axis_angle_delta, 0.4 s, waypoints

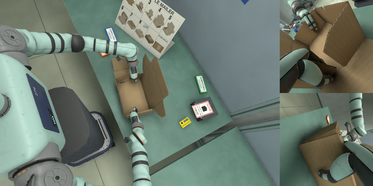R 403 -102 32, 42 20 -88, 7 96 25, 12, tips 10 28 103, 18 54 107, 3 51 97. L 487 114 19, 8 -2 -100, 19 98 0, 0, tips 8 -30 104, 17 -40 105, 3 -42 105. Base. Camera 231 -233 971, 25 24 -94, 89 -44 12

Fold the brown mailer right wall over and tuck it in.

right position: 0.2 -0.3 -0.6; rotation: -0.10 -0.99 0.13 1.8; gripper: 0.0; thumb: 0.2 1.3 -0.4; index: 0.0 -0.4 0.0; middle: 0.1 -0.8 -0.5
left position: 0.1 -0.1 -0.1; rotation: 0.60 -0.36 0.72 0.4; thumb: 0.3 -1.5 -0.5; index: 0.0 1.0 -0.4; middle: 0.1 0.2 -0.1
base: 0.0 0.0 0.0
